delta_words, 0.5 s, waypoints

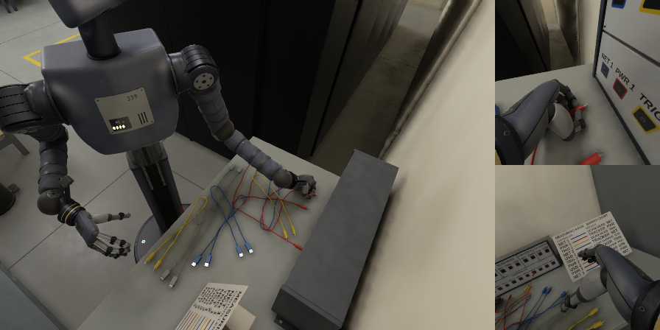R -331 737 352, 87 46 19, 30 -20 -93, 96, tips 15 -12 123, 21 106 124, 4 106 125, -13 107 122, -28 104 102. L 313 979 646, 47 84 -27, -50 0 -87, 1, tips 19 -35 106, 19 -55 108, 7 -45 62, -11 -44 56, -22 -42 50. Base. Camera 979, 2 77 64, 100 -3 0

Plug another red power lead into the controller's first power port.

R down 1 tipaway 0t500500500i500500500m500500500r500500500l500500500 L down 2 away 1 tipaway 0 open 13t498510501i500489500m500501505r500502503l501501503 B500500500
